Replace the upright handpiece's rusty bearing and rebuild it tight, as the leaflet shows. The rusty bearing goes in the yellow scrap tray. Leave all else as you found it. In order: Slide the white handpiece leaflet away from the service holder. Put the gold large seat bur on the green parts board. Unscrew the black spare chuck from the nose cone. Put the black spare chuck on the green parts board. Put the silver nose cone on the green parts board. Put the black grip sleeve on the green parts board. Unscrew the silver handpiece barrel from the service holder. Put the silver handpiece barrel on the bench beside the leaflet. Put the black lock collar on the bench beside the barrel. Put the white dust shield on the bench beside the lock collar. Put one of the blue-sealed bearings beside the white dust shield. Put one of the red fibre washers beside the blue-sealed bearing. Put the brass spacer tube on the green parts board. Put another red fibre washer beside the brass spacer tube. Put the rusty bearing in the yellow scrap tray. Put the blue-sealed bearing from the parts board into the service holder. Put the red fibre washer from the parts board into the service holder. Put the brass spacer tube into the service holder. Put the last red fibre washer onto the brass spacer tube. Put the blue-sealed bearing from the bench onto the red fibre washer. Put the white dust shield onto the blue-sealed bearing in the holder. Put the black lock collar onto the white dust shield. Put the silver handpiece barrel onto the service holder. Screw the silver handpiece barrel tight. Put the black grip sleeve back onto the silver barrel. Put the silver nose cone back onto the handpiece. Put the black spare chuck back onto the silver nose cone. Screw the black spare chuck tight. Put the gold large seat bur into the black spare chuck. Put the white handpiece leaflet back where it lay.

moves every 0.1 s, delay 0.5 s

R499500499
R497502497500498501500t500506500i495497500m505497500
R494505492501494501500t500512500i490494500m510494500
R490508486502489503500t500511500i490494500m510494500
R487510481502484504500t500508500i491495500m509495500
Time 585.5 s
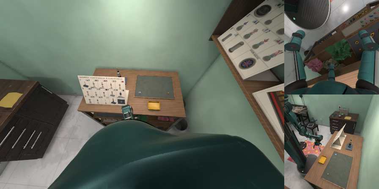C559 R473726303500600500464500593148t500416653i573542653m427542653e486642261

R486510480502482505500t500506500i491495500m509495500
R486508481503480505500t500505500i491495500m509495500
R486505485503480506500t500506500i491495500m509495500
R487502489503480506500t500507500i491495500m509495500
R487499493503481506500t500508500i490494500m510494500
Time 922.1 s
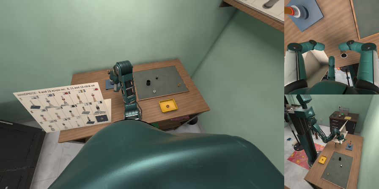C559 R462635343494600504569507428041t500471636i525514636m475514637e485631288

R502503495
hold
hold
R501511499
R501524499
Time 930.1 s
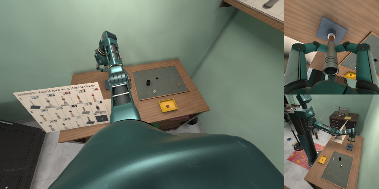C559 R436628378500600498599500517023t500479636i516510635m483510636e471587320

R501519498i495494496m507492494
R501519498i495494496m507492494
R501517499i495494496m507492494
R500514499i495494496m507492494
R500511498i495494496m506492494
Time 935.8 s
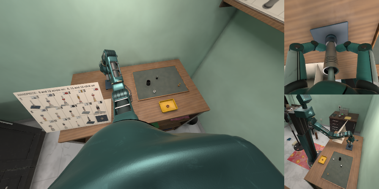C559 R436645378501600500596499473031t500475636i519511635m479512636e472604312

R501500498500498500500t500498500i496498500m504498501
R501499499500506500500t500501499i498499499m502499499
R501500499500524500500t500507496i491495494m508495494
R501500498500540500500t500513492i485491488m515491488
R501500498500549500500t500514491i484490487m517490487
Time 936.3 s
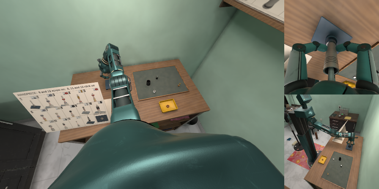C559 R436645378500600500596500528025t500479637i518510637m481511636e471590319

R500499498500555500500
R500499498501558500500
R500499499501557500500t500511493i486492490m514491490
R500499499501539501500t500505497i494496496m506496496
Rt500499500i500500501m500500501
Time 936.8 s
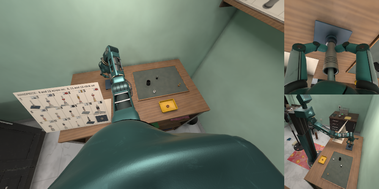C559 R436645378500600499598499482022t500480636i516509636m483510636e472602313

Ri501501500m499501500
Rt500498500i501501500m498501500
Rt500498500i502501499
Rt500497499i503501499m498501499
Rt500498500m498501499
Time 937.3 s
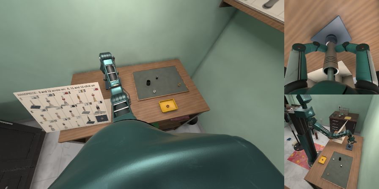C559 R436645378499600500559501419023t500479636i516509636m482510636e469611306

R500500499500498500500
R501500499500482499500i502501501
R501500499500461499500i502501501m500500501
R501500499500447500500m500500501
R501500499499443501500
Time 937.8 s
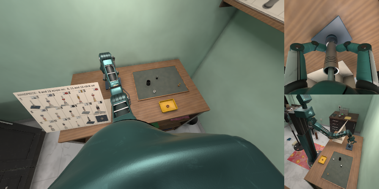C559 R436645378499600500559501420030t500475636i519511635m479512636e469611306

R500499499499446501500
R500499499500451501500
R500499499500461501500t500505500i496498500m504498500
R501499499500477500500
R501499498500491500500t500505500i496498500m504497500
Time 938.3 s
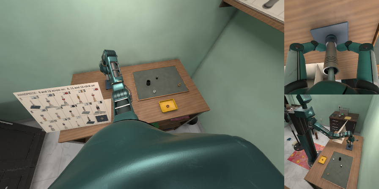C559 R436645378501600500596499473033t500475636i521512636m479512636e472604312

R501500498t500499500i496498500m502499500
R501500499500507500500i496498500m500500499
R501500499500524500500t500504497i495497496m506496496
R501500498500539500500t500510494i490494492m512493492
R500500497500549500500t500512493i488493491m515491490
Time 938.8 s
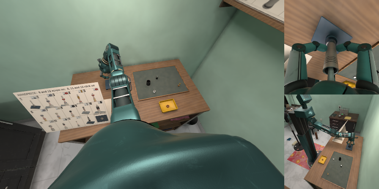C559 R436645378500600500596500529026t500479637i518510636m481511637e471590319

R500499498501555500500t500512493i487492490m515491489
R500499498501558500500t500513492i486491489m517490488
R500499499501557500500t500512493i487492490m515491489
R500499499501540500500t500505497i494496496m507496496
Rt500499500i500500501m500500501
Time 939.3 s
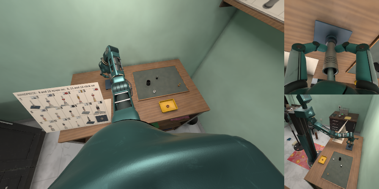C559 R436645378500600499598500482023t500479636i515509635m483510636e472602313

Rt500498500i501501500m499500500
R500499499500497500500t500498500i502501500m499501500
R500500499500481500500t500498500i502501499m499501499
R500500499499460500500t500497500i502501499m498501499
R501500499499447500500t500499499
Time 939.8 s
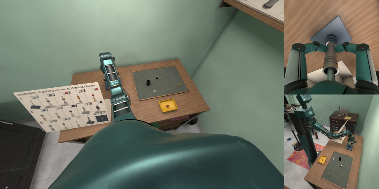C559 R436645378500600500559500419024t500479636i516509636m482510636e469611306

R501500500500444500500
R500500499500446501500t500501500i502501500
R500499499500450501500t500500501i502501501
R500499499500460501500t500505501i497498501m503498501
R501499499500477500500i497498501
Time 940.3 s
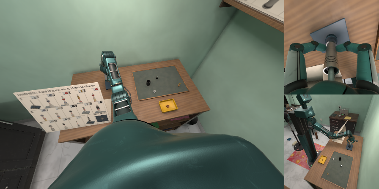C559 R436645378501600500589499454030t500475636i519511635m480512636e471607310

R501499498500492500500t500505500i496498500m504498500
R501500498500498500500t500499500i496497500m505497500
R501500498500506500500t500503498i495497497m506497497
R501500499500524500500t500509494i488493491m512493491
R501500498500540500500t500514490i483490485m517490485
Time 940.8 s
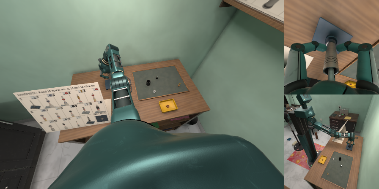C559 R436645378500600500596500527026t500479637i518510636m481511637e471590319

R501499498500550500500m517490486
R501499498501555500500i484490487
R500499498501558500500
R500499499501557500500t500511493i486492490m515491489
R500499499501540501500t500505497i494496496m507496496
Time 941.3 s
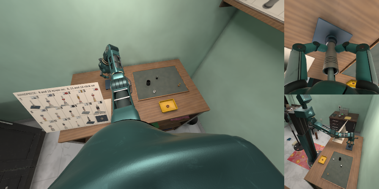C559 R436645378500600500600500500022t500480636i516509636m483510636e472599315

Rt500499500i499500500m500500501
Ri501500500m499501500
R500499500500497499500t500498500i501501500m499501500
R500500499499481499500t500498499i502501499m499501499
R500500499499460499500t500497499i503502499m498501499
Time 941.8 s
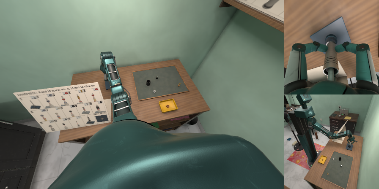C559 R436645378500600500561500421022t500480636i516509636m483510636e469611306

R501500499500446500500t500498500m498501499
R501500499500443501500i503501500m498501500
R501500499500446501500i502501501
R500499499500451501500
R500499499500460501500t500505501i497498501m504498501
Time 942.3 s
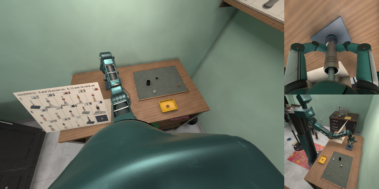C559 R436645378501600500578499437029t500476635i519511636m480511636e470609308

R500499498499477500500i496498500m504498500
R501499498499491500500t500505500i496498500m505497500
Rt500499500i496497500m501500500
Ri496498500
Rt500504497i495497497m506496496
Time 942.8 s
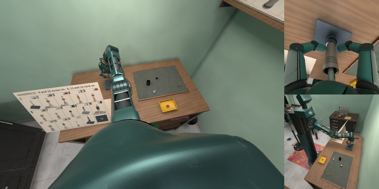C559 R436645378500600501598500522031t500476636i521512636m479512637e472593318

Rt500510494i490494492m513493491
R501500498501507500500t500511493i488493490m514492490
R501499498501524500500t500510494m513492491
R501499498500540500500i489493492
R501499498500550500500t500510494i488493491m513492491
